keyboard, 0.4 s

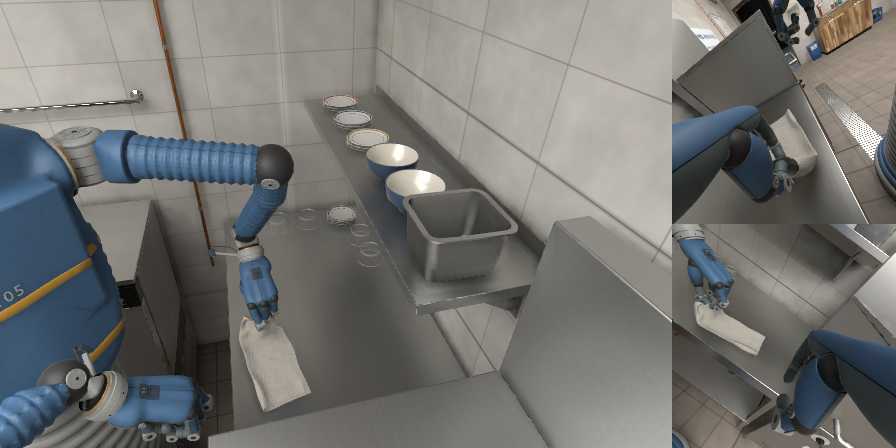R -362 948 522, 0 100 0, 95 0 32, 13, tips 29 48 176, 31 103 179, 11 70 119, -19 65 107. L -256 1083 958, 4 100 -7, -40 8 91, 0, tips 29 -68 175, 33 -93 177, 11 -72 101, -18 -69 90. Camera 2003, 0 58 82, 100 0 0

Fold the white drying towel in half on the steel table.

L> d7 r21 s16
